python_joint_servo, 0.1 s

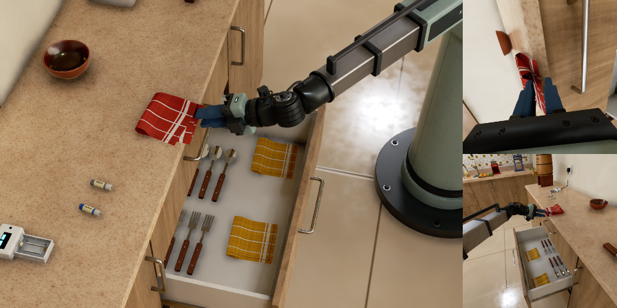R joints -7 85 118 118 -66 -53 -11, 921 -55 441, 66 -66 -38, -27 26 -93, 20. Camera 1451 991 1770, -31 -54 -78, -86 51 -1
arm.servo_j([-0.120, 1.487, 0.118, 0.118, -1.150, -0.926, -0.195])
arm.gripper.move(0.020)

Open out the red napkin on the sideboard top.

arm.servo_j([-0.124, 1.487, 0.118, 0.118, -1.151, -0.929, -0.193])
